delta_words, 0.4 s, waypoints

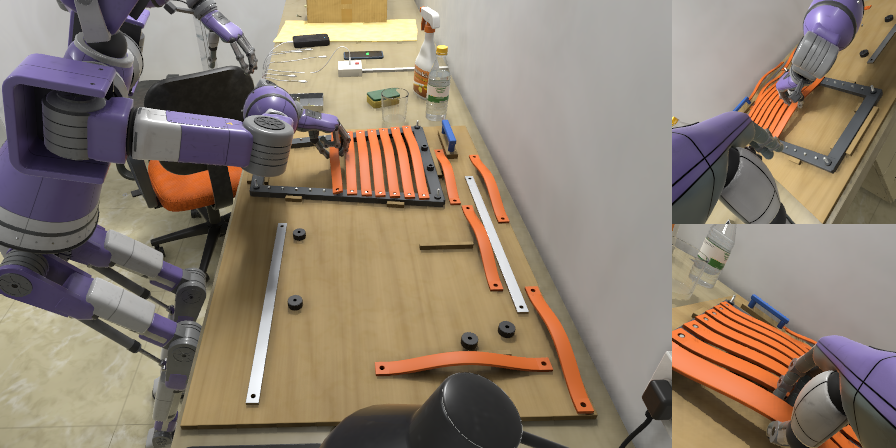R -25 651 1154, 28 96 2, 96 -28 3, 19, tips 15 30 124, 24 64 125, 6 64 125, -10 37 62. L -297 494 1346, 0 100 0, -90 0 43, 96, tips 15 12 123, 21 -106 124, 4 -106 125, -13 -107 122. Base. Camera 1479, -2 61 79, 100 3 0

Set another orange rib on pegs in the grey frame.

R up 1 open 5t500497500i500503500m500503500r500500500 L right 0
